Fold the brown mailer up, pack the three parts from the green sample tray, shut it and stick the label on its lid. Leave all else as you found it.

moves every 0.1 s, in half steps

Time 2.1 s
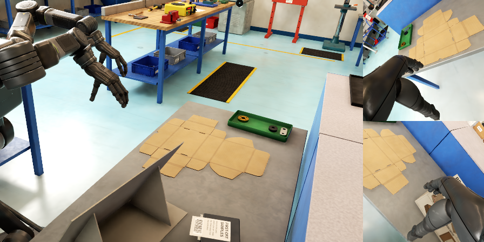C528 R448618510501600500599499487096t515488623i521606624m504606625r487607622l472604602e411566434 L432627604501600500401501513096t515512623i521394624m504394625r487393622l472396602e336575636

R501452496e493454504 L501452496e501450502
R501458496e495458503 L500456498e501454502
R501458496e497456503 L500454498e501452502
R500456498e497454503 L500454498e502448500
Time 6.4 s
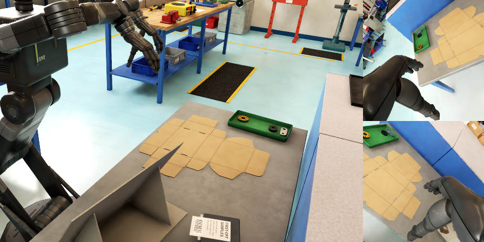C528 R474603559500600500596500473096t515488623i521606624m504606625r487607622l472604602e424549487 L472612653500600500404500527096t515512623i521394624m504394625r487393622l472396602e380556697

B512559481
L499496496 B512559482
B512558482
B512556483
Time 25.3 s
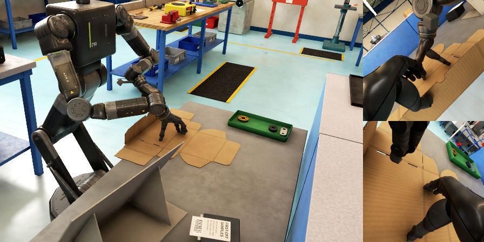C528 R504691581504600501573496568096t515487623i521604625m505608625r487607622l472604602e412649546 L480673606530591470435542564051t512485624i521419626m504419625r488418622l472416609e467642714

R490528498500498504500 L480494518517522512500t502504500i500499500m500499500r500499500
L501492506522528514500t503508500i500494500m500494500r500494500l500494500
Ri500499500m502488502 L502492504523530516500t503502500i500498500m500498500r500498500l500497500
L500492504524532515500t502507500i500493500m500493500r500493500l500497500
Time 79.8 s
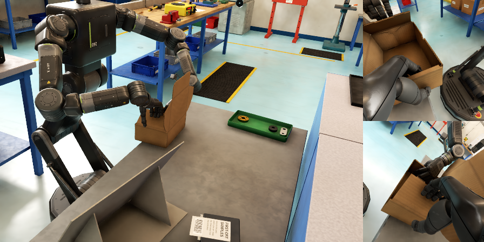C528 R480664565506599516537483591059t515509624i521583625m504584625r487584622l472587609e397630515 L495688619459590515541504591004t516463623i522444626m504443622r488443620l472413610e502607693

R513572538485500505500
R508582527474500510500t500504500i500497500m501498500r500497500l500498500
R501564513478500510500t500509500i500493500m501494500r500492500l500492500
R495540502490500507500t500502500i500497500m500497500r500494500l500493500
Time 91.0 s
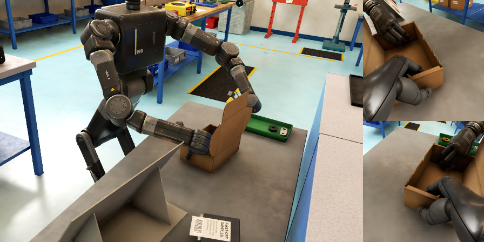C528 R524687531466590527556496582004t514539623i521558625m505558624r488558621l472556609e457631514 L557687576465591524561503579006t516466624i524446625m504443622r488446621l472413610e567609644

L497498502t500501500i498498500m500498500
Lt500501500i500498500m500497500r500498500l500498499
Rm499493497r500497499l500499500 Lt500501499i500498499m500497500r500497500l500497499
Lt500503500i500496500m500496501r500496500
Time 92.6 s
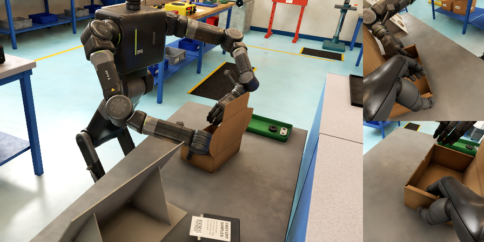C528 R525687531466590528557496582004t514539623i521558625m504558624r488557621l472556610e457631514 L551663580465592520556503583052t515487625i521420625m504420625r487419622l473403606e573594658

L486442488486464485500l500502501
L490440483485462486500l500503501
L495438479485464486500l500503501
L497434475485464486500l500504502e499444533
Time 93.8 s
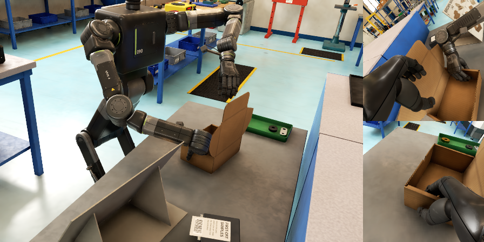C528 R525687531466590528557496582004t514539623i522558625m505558624r488557621l472556609e457631514 L554626561496597475487525596052t515487625i521420625m504420625r487419622l473418610e572567671

L519452456483460488500
L519458456483460488500
L518466454483460488500
L518476454485460486500
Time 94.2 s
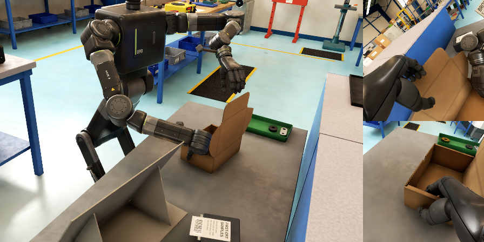C528 R525687531466590528557496582004t514539623i522558625m505558624r488557621l472556609e457631514 L559619552512593465465537586052t515487625i521420625m504420625r487419622l472417609e574573664

Ri498484493l501499500 L517486455485460486500
L515496456486462488500e496524428
L512512459484462489500e495530426
L510524460485462486500e490540420
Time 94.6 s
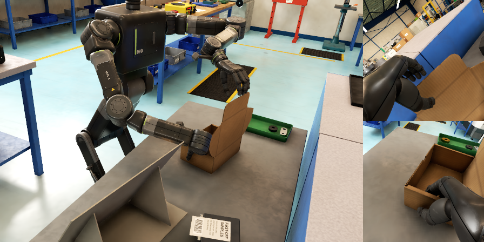C528 R525687531466590528557496582004t514539623i521558625m505558624r488557621l472556609e457631514 L563619543529588462448548570052t515487625i521420625m504420625r487419622l472417609e574578651

L509538461485460486500e485552416
L505548466486464488500e479554418
L502534479491476492500
hold
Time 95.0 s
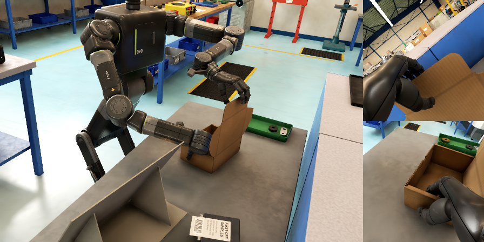C528 R525687531466590528557496582004t514539623i521558625m505558624r488557621l473556609e457631514 L564626537542582462438557555052t515487625i521420625m504420625r487419622l472417609e570587636

L500500500499498498500
hold
hold
L510520493496502495500
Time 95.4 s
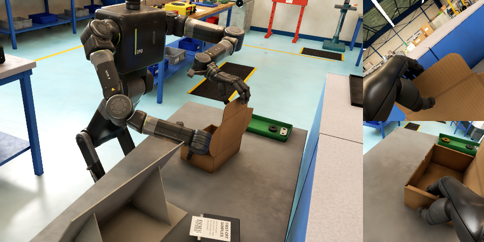C528 R525687531466590528557496582004t514539623i521558625m505558624r488557621l473556609e457631514 L564626537543582462439557554052t515487625i521420625m504420625r487419622l472417609e570587636

L520538487489504488500t500498499i500503500m500503500r500503500l500502500
L515536494483502480500t500496499i500502500m500501500l500503500
L501516504475500473500t500488498i500506499m500503499r500506500l500505500e494536499
L488506511473500470500t500496500i500504500m500504500r500504500l500503500e492534496
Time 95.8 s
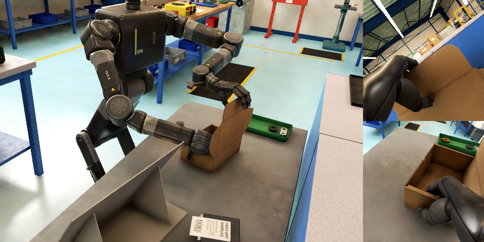C528 R525687531466590528557496582004t514539623i521558625m505558624r488557621l473556609e457631514 L567631536553569452449572547043t515481624i521424625m504422625r487423622l472421609e569594636

L486504511473500470500t500496500m500502500r500504500l500504500e491534494
L489504508477500475500t501487498i500507500m500504500r500503500l501500500e491530494
L490504507481500481500t502474494i500512498m500506499l500501500
L495504506485500484500t503472492i500513497m500507498l500502500
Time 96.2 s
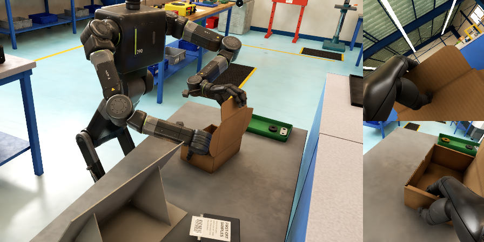C528 R525687531466590528557496582004t514539623i521558625m505558624r488557621l472556609e458631514 L565631537562553443461585536028t516472623i521431624m504428625r487427622l473421609e568600635

L496506505485500484500t502479495i500511498m500508499r500502500
L495508506479498478500t501486496i500508499m500506499r500507500l500504500
L493510508475498473500t500490498i500507500m500505500r500508500l500505500
L496510508477500475500t500488497i499508499m500504500r500507500l500505500e486526485
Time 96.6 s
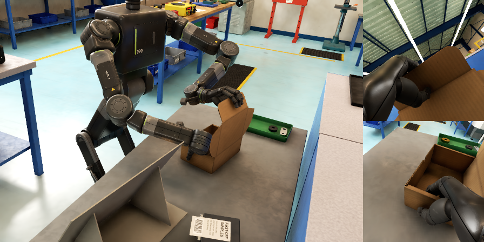C528 R525687531466590528557496582004t514539623i521558625m505558624r488557621l472556609e458631514 L564632538569535437474594524015t516466622i521436624m504435623r487434622l473426609e565605634

L498510507482500479500t501486496i499509498m500504500r500505500l500505500e488520487
L499508506484500482500t501484494i499510497m500505499r500504500l500505500e488524491
L501508504484498482500t501483494i500510498m500504499r500504500l500505500e486534498
L499510506479500478500t502483493m500504499l500505500e480546500
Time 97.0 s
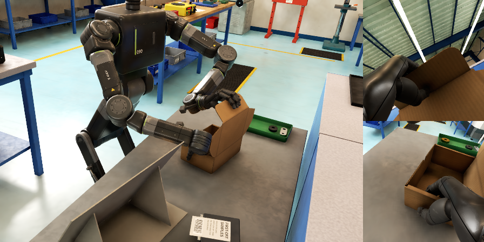C528 R525687531466590528557496582004t514539623i521558625m505558624r488557621l472556609e458631514 L563633539572520434485598514005t516461622i521443623m504440623r487439622l473431609e563610632

L496512508477500475500t501488496i500505499m500502500l500503500e474554502
L483520520481500481500t500497498i500500499m500499500r500499500l500499500e475560516
L468526531t500503501i499497500m500497501r500498500l500497500e475562531
L463534535500500500500t500505501i500497500m500496501r500497500l500496500e477558537
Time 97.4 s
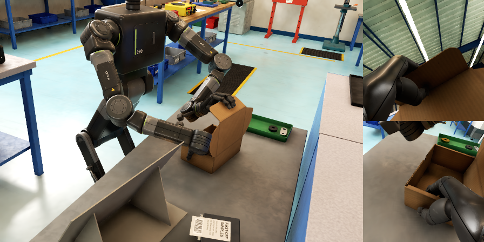C528 R525687531467590528557496582004t514539623i521558625m505558624r488557621l472556609e458631514 L558636542574506432495600504006t516460621i521439623m504439623r487438622l473430609e559621635

L469542528506500505500t500506501i500498499m500497500r500496500l500496500
L478546521512500513500t500505500i500500499m500498499r500497500l500497500
L488548514518500521500t500503500
L499548506521500525500i499506498m500504498l500501500
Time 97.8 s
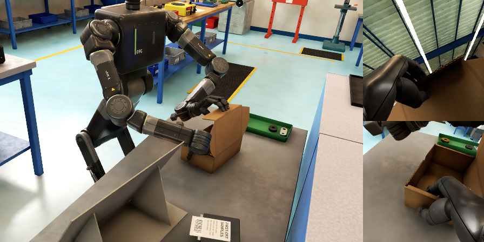C528 R525687531466590528557496582004t514539623i521558625m505558624r488557621l472556609e458631514 L553644546572518433487598512020t515466622i521432624m504430625r487431623l473427609e556627639

L507544500522498523500i499508498m500506498r500503499
L510538497519498519500i500508498m500510497
Rt501524489r500496498 L506516498514500515500t500505501i500501500m500503499r500497499l500497500
R493504500 L492480509517500520500t500512502i500490502m500495500r500490500l499493500
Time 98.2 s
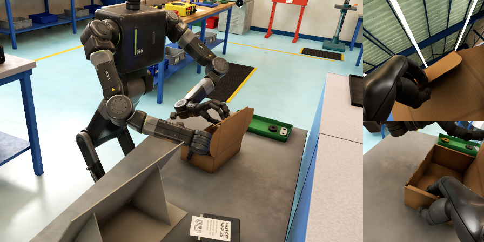C528 R525687531466590528557496582004t514539623i521558625m505558624r488557621l472556609e458631514 L554649546570533436475594522018t515468622i520438622m504433623r487432622l473426609e556627642

R493502500t501519492i499488495m500495498r500497499 L477446519525500527500t500513502i500486503m500492501r500490500e529466519
Rt500506498i500496499m500498499r500499500l501500500 L467420527527500530500t500511501i501489502m500491501e532456516
Rt500499500i500501500m500501500r500501500l500501500 L461412531527500530500t500506501m500493501e528456507
Rt500499500i500501500m500501500r500501500l500502500 L449414538527500530500i501497500m500497501e518466497
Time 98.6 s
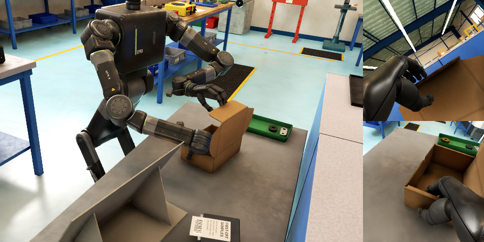C528 R525687531466590528557496582007t514538623i521560625m504559625r488558621l472557609e457631514 L547636552561557445457582538042t515481624i521425625m504423624r487424622l472421609e562620645

R494502502t500499500i500502500m500502500r501502500l500502500 L446430548529502529500t500503500i500498500m500498501r500498500l500499500e512476493
Rt500498500i500502500m500502500r501503500l500503500 L484484549524506522500t500508500i500492500m500494500r500493500l501496500e517482532
Rt500493500i500505500m500506500r500506500l500507500 L534538549521510515500t500513500i500488500m500489500r500487500l501491500e522480583
Rt501492500i500505500l500507500 L565568554520512513500t500512500i500489500m500489500l500491500e523472618
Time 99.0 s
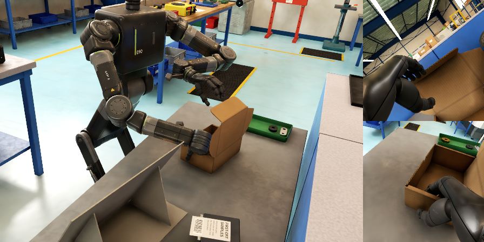C528 R524687531466590528557496582014t514534623i521563625m504563625r488562621l472562609e457631514 L547636561549573453449568553060t515491624i521415625m504415625r487414622l473414609e565616651

Rt501494501i500503500m500503500r499504501l500508500 L571570562520512513500i500493500e519460623
Rt501497501m500501500r499502501 L568564569521514515500
R494496502t501496501i500503500m500503500r500504501l500505500 L566556576524514515500l500498499
R484460509t501491500i500508500m500509500r500509500l500509500 L564550582524516515500
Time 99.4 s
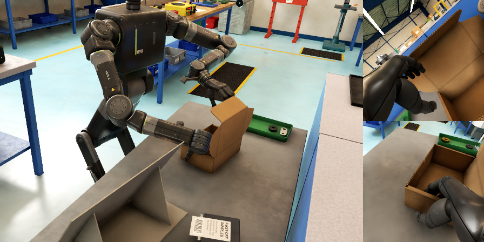C528 R524686531465590528557496582024t515528624i521567625m504566625r488567622l472569609e457631514 L560649575537584461449554567070t515496624i521411625m504411625r487411622l473410609e568607675

R475422516t500490500i500510500m500510500r500510500l500510500 L563542585524516515500e485434614
R475410516t500492500i500507500 L560538588524516515500e479432603
R478426514 L556536588524514515500l500501501e474438589
R483438510 L555536591524514515500
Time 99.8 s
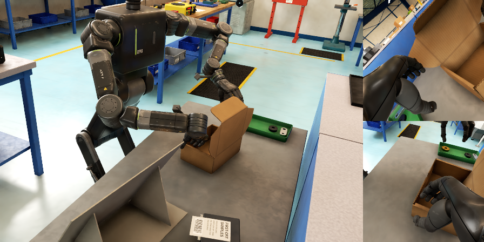C528 R520671534465589528557497582041t515519624i521575625m504575625r487575622l472578609e450629509 L571657593525593472452537579070t515496624i521411625m504411625r487411622l473409608e564595696

R484442509500502500500 L555536591524514515500
R487458502496514498500 L555536591522516516500l500499500
R484476495492528499500 L552536591522516516500
R484486489489536498500 L553536588520514513500
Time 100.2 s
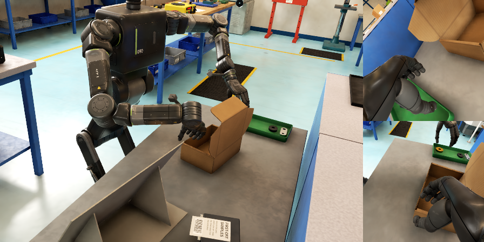C528 R518664534469591528567500575042t515518624i521575625m504575625r487575622l472578609e444628506 L582665611513598485458519588070t515496624i521411625m504411625r487411622l473409609e558586708

R484490489488536497500e441494481 L547536580517512512500
R488490491490530497500 L539532563513510510500e504470499
R491494494492522499500 L529524543509508506500e510472490
R494494495494516499500 L520518530507506502500
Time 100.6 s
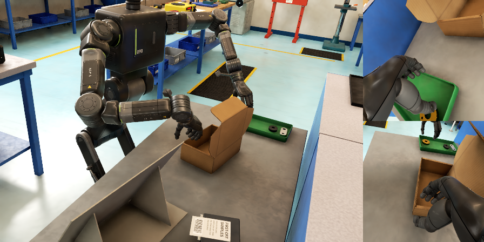C528 R516662533476593527579503561042t515518624i521575625m504575625r487575622l472578609e435627504 L589671623506599491463510592070t515496624i521411625m504411625r487411622l473409609e557581709

R494496495496512498500 L516518528505504504500
R494496495496512498500 L519518529505504504500e510480483
R493494498496512498500 L519518529507504502500e506492488
R492494496494514499500 L519522529507506502500
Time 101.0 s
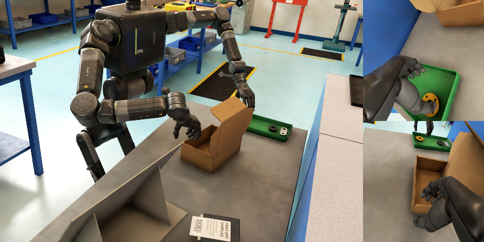C528 R515662532479594526584504554042t515518624i521575625m504575625r487575622l472578609e431627503 L593675629504600495465506593070t515496624i521411625m504411625r487411622l473409609e559577707

R492494496493516498500 L521528532505506504500
R492494496493518498500 L524530532504506505500
R494494495493518498500 L525530534504506505500
R495494496494514499500 L518522524504506502500
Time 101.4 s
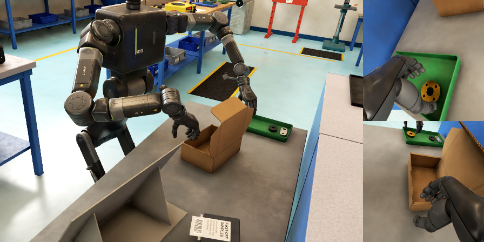C528 R515661531483596524590505543042t515518624i521575625m504575625r487575622l472578609e426626502 L598682635500600498469502595070t515496624i521411625m504411625r487411622l473409609e558583708

L508510511
R496498498
hold
hold
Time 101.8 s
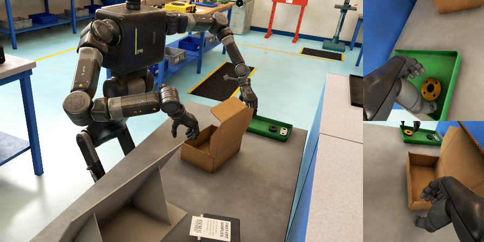C528 R514661531483596524591506541042t515518624i521575625m504575625r487575622l472578609e425626502 L599682636501600498470502595070t515496624i521411625m504411625r487411622l473409609e558585708

hold
hold
R497500500 L497498502
R496500498 L495496504
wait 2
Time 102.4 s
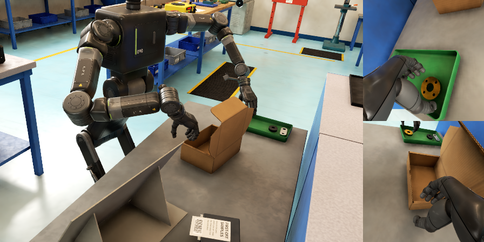C528 R514661531483596524591506542042t515518624i521575625m504575625r487575622l472578609e425626502 L598682637501600498469502595070t515496624i521411625m504411625r487411622l473409609e558584708

R499500498
hold
R499500498500502500500
R495496496497512500500 L499508496
R490490493492526499500 L502522493498500501500
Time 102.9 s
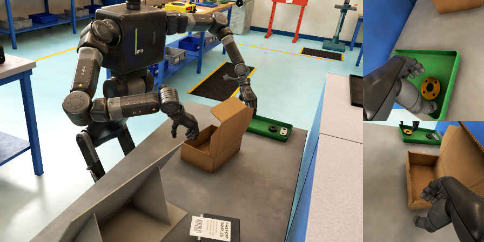C528 R514661531484596523592506539042t515518624i521575625m504575625r487575622l472578609e424626502 L598683636501600498470502595070t515496624i521411625m504411625r487411622l473409609e558585708

R486488491488536497500 L501532494
R486488491485538496500 L500532497t500498500i500502500m500501500r500501500l500501500
R486488491485538496500 L499522498t500494500i500506500m500505500r500505500l500505501
R486488491485538496500 Lt500494500l500504500
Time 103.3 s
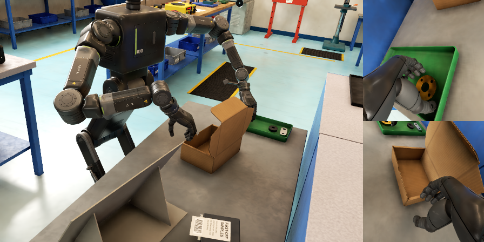C528 R512659529491598517599507515042t515518624i521575625m504575625r487575622l472578609e417624501 L599689635500600498470502595067t515494624i521413625m504412625r487412622l473413610e559589706

R486488491485540496500 L498492501t500494500i500506500m500505500r500505500l499501500
R486488491485540496500 L500478500t500495500i500505500m500505500r500505500l499498499
R487488490486538498500 L498462501t500495500i500505500m500505500r500505500l499497498
R487488490486538498500 L497448500t500495500i500505500m500505500r500505500l499494498
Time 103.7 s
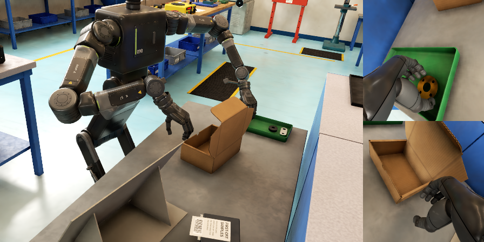C528 R510657526497600509599504487042t515518624i521575625m504575625r487575622l472578609e413624502 L599686636500600498469502595053t515487624i521420625m504419625r487418622l474417611e559587707

R490492493490528497500 L499454498t500496500i500505500m500505500r500505500l499492498
R493496498496514498500 Lt500496500i500505500m500505500r500505500
Lt500496500i500505500m500505500r500505500
Lt500496500i500504500m500505500r500505500
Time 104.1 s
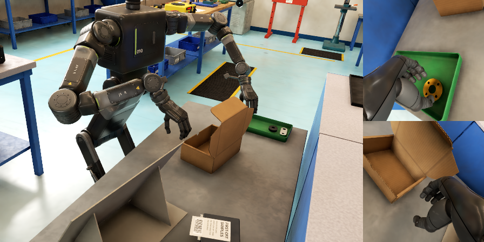C528 R508656526499600505597502474042t515518624i521575625m504575625r487575622l472578609e413625503 L599680636500600498469502595042t515482624i521426625m504425625r487424622l473410609e557585709

Lt500497500i500504500m500505500r500505500
Lt500497500i500504500m500505500r500505500
R499498498 Lt500497500i500504500m500505500r500505500
Lt499497500i500504500m500505500r500505500
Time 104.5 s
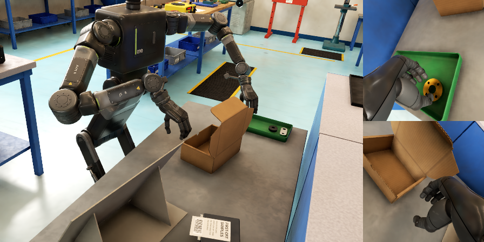C528 R509656525499600505597502475042t515518624i521575625m504575625r487575622l472578609e413625503 L599680636500600498470502595033t516479624i521431625m504431625r487430622l473410609e557585709

Lt499497500i500504500m500505500r500505500
Lt500497500i500504500m500505500r500505500
Lt500497500i500504500m500505500r500505500
Lt500497500i500504500m500505500r500506500
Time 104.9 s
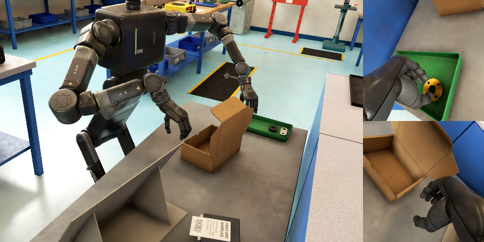C528 R509656525499600505597502475042t515518624i521575625m504575625r487575622l472578609e413625503 L599680636500600498470502595024t515475624i521436625m504437625r487436622l472410609e557585709

Lt500497500i500504500m500505500r500506500
Lt500496500i500504500m500505500r500506500
Lt500496500i500505500m500505500r500506500
Lt500496500i500505500m500505500r500506500
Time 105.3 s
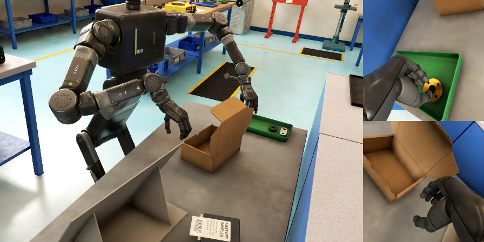C528 R509656525499600505597502475042t515518624i521575625m504575625r487575622l472578609e413625503 L599680636500600498470502595015t515471624i521441625m504443625r487443622l472410609e557585709

Lt500496500i500505500m500505500r500506500
Lt500496500i500505500m500505500
Lt500496500i500505500m500504500
Lt500496500i500505500
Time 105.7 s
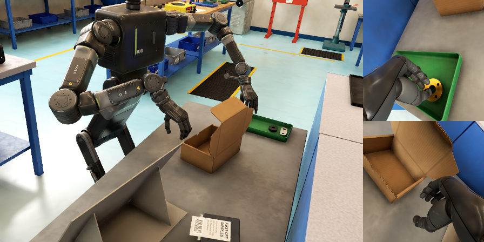C528 R509656525499600505597502475042t515518624i521575625m504575625r487575622l472578609e413625503 L599680636500600498470502595004t515467624i521446626m504449625r488449622l472410609e557585709

Lt500496500
R500498497500502500500 Lt500499500i500495500m500492500r500493500l499517503
R505496486507508492500 Lt500506500i500487500m500487500r500489500l500522501
R512494476515518486500 L499500498t500513500i500483501m500481501r499483500l501513500
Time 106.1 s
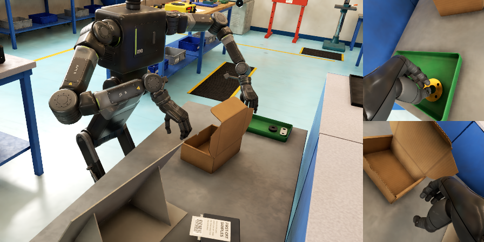C528 R509655525500600506596501473042t515518624i521575625m504575625r487575622l472578609e413625503 L599680636500600498470502595006t515465624i521445626m504443625r487444622l471424611e557585709

R515494466520522483500 Lt500517500i500484500m500482500r500485500l501498498
R517492465520524480500 L497502500t500519500i500480500m500482500r500484500l501488499
R517492465520524480500 Lt500519500i500480499m500483499r501482500l500484499
R518492467520524480500 L499502498t500515500i500482500m500484500r501485500l500487499
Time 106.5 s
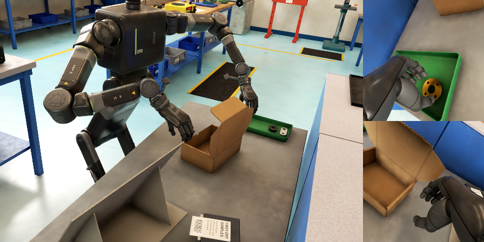C528 R513654519515597519591494458042t515518624i521575625m504575625r487575622l472578609e408626504 L599681636500600498469502595050t515486624i521421626m504421626r487424622l473417610e557585709

R518492467520524480500 L500502500r500487500l500492499
R518492467520524480500 Lm500495500r500492500l500497499
R516494468519524481500 L500502500t500502500
R516494468519524481500 L499502498
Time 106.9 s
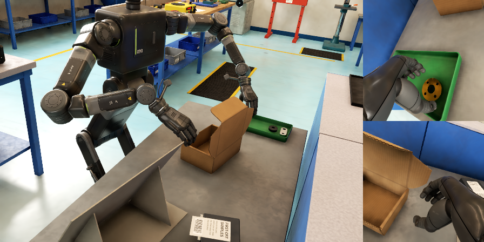C528 R518653513531591528581490443042t515518624i521575625m504575625r487575622l472578609e405628507 L599682636500600498470502595069t515495624i521411626m504411625r488411622l473410609e558585708

R516494468520524480500 L499502498
R516494468520524480500 L497502500
R516494468520524480500 L498502501
R517494470520524483500 L499502498
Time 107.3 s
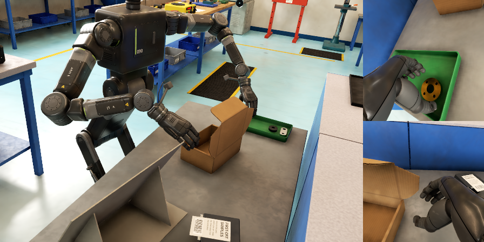C528 R522651507547582534570489429042t515518624i521575625m504575625r487575622l472578609e404632510 L599683636500600498470502595070t515496624i521411626m504411625r488410622l473412609e558586708

R516496468521524482500 L500502500
R519494469520524480500 L499502498
R517494470520524480500 L500502500
R517494470519524481500 L499502498
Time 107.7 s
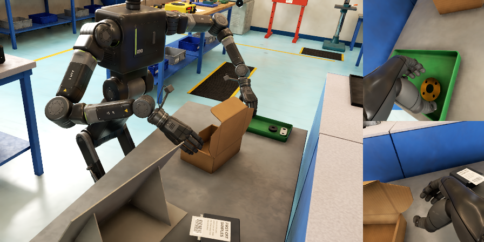C528 R526650501562570535556492418042t515518624i521575625m504575625r487575622l472578609e406638515 L599683636500600498469502595070t515496624i521411626m504411625r488410622l473412609e558586708

R517494470520524480500
R517496470520524480500 L499502498
R519496471520524480500
R517496472518524484500 L500502500
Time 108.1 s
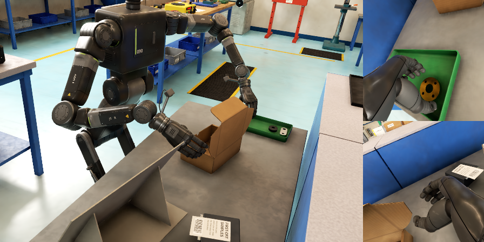C528 R530649495576556533541497409042t515518624i521575625m504575625r487575622l472578609e410644522 L599684636500600498470502595070t515496624i521411626m504411625r488410622l473412609e558586707

R511496482512516489500
hold
L497498500
hold
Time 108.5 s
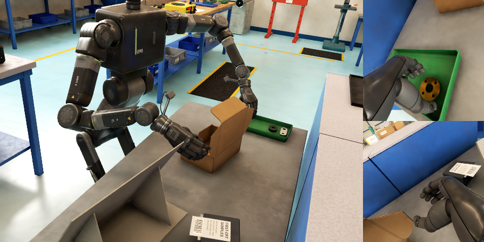C528 R532648493581551530535500406042t515518624i521575625m504575625r487575622l472578609e412647525 L599684636500600498470502595070t515496624i521411626m504411625r488410622l473412609e558587707

hold
L499504498
L499510498
L499522498
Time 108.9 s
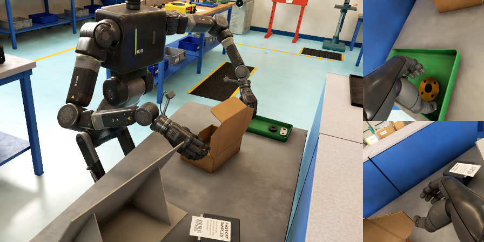C528 R532648493581551530535500406042t515518624i521575625m504575625r487575622l472578609e412647525 L599685636500600498469502595070t515496624i521411626m504411625r488410622l473412609e558587707

L500526500
L499520498
hold
hold
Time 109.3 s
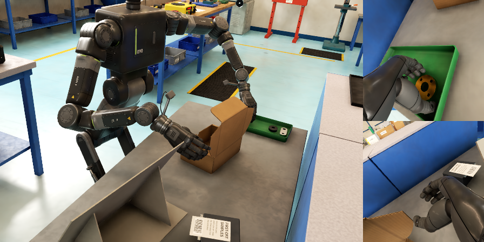C528 R532648493581551530535500406042t515518624i521575625m504575625r487575622l472578609e412647525 L599689636500600498470502595070t515496624i521411626m504411625r488410622l473412609e559590706

Lt500497500m500503500r500502500l500501500
Lt500495500i500502499m500505500r500504500l500503500
Lm500505500l500502500
Lt500495500i500503500m500505500r500504500l499499499
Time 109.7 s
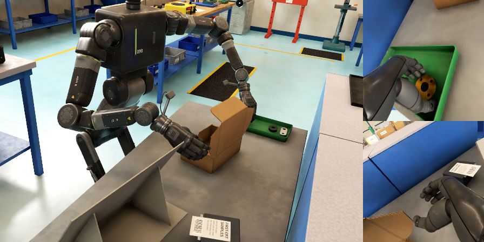C528 R532648493581551530535500406042t515518624i521575625m504575625r487575622l472578609e412647525 L599689636500600498470502595063t515492624i521413625m504415625r488413622l474417611e559590706

Lt500496500i500506500m500505500r500504500l499497498
Lt500496500m500505500r500505500l499496498
Lt500496500m500505500r500505500l499492498
Lt500501500i500505500m500505500r500505500
